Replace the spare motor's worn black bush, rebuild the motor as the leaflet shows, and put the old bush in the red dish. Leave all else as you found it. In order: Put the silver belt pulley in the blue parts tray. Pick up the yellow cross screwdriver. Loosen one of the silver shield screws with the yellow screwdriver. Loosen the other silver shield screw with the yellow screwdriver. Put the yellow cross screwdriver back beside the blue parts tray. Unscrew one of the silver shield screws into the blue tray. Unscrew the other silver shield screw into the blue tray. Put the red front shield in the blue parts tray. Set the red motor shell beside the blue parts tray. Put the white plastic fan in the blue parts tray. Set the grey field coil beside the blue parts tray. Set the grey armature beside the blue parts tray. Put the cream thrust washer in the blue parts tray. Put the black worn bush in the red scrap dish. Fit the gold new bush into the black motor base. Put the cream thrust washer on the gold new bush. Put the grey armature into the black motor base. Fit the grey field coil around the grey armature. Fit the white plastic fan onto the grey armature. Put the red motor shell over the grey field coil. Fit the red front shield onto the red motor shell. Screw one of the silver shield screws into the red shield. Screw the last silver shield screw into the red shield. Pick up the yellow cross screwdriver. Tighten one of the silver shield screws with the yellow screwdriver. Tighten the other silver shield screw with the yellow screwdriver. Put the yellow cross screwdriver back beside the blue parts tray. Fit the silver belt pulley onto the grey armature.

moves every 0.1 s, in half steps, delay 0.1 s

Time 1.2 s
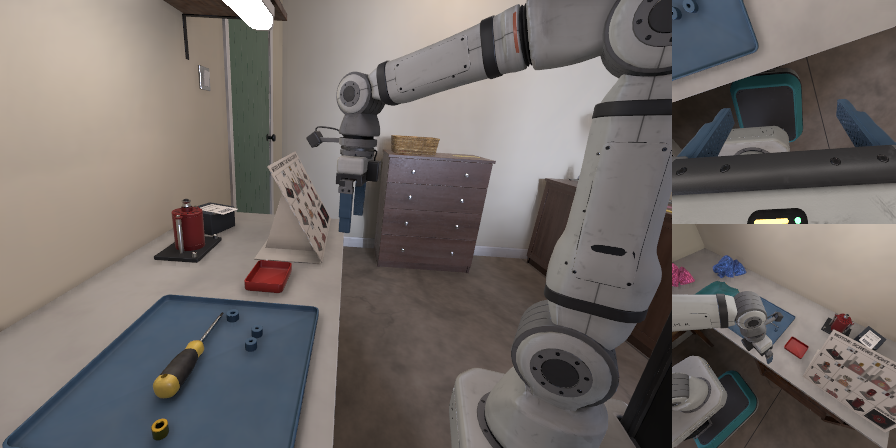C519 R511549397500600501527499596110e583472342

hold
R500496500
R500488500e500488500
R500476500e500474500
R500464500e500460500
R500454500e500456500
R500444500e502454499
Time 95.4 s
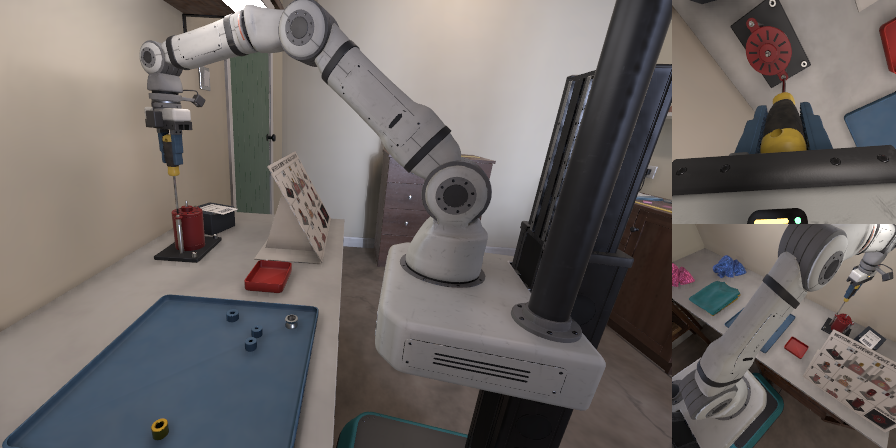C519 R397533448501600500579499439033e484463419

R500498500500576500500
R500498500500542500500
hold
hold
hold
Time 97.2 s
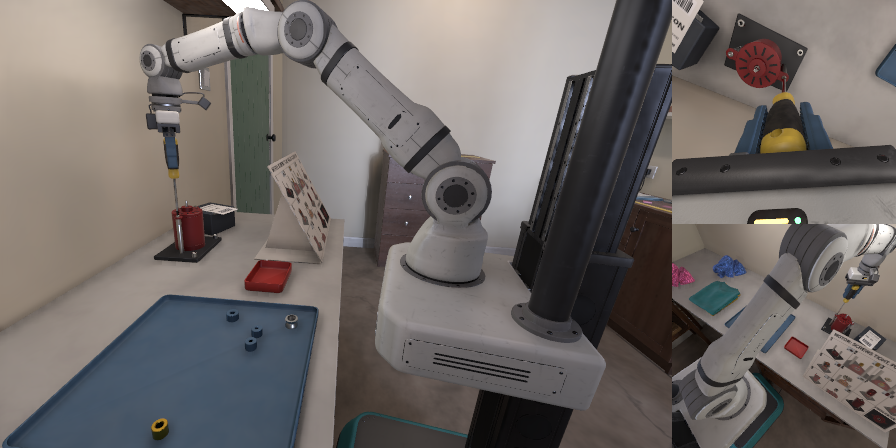C519 R397534448501600500546500411033e484463419

hold
R500506500
R500508500
hold
R500510500500496500500
R500510500500476500500
R500510500500454500500
R498510500500440498500
R498510500500438498500
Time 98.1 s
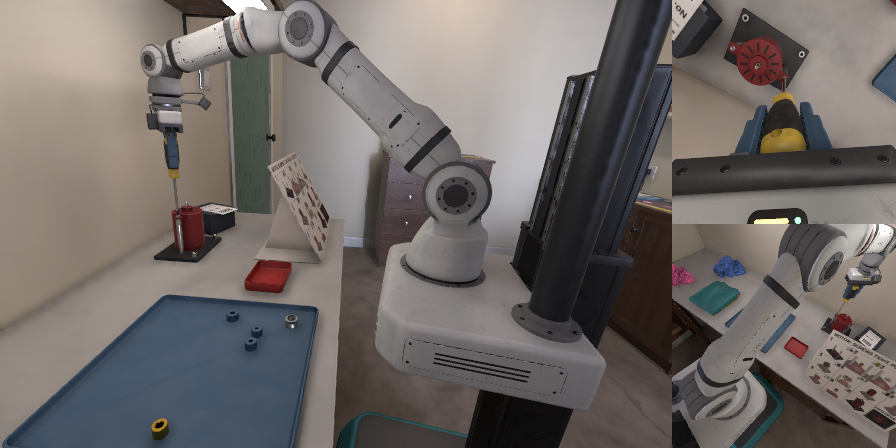C519 R397534448500600500563500422033e485463419

R498510500500438498500
R500510500500438500500
R500510500500436500500
R500508500500436500500
R500510500500438500500
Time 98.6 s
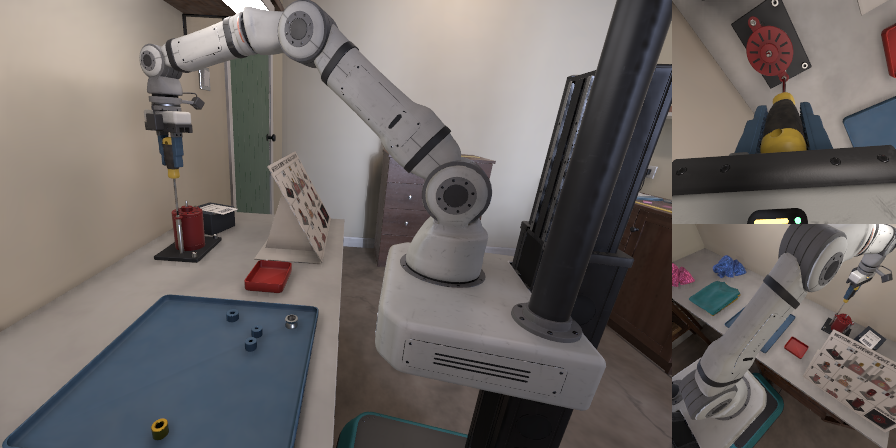C519 R397534448500600501594500467033e485463418

R500510500500438500500
R498510500500438498500
R498510500500438498500
R498510500500438498500
R500510500500436500500
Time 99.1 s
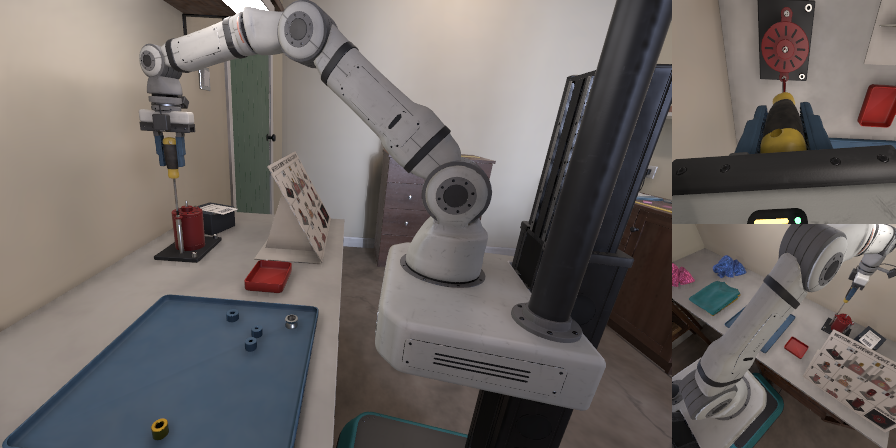C519 R398534448501600501598499520033e484463419

R500510500500436500500
R500510500500438500500
R502510500500438500500
R498510500500438498500
R498510500500436498500
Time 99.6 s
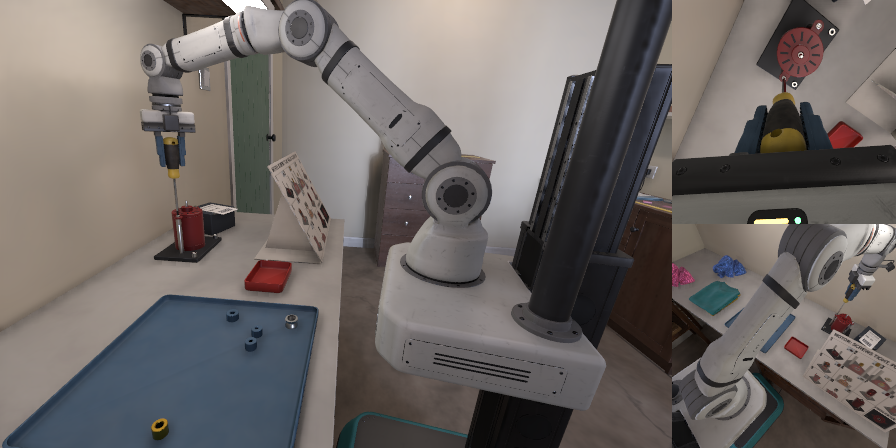C519 R398534448499600501574500568033e485462418

R498510500500436498500
R502510500500438500500
R502510500500438500500
R498510500500438498500
R498510500500438498500
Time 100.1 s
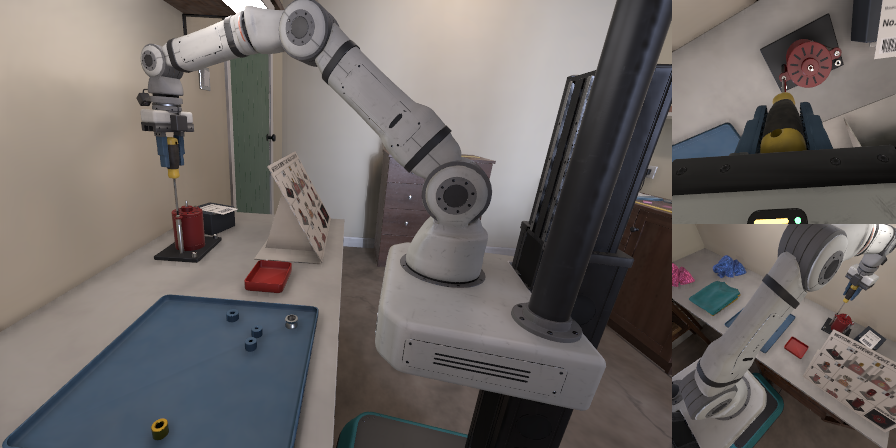C519 R398534449499600501528499596033e485462419

R498510500500438498500
R502510500500436500500
R502510500500436500500
R502510500500438500500
R498510500500438498500
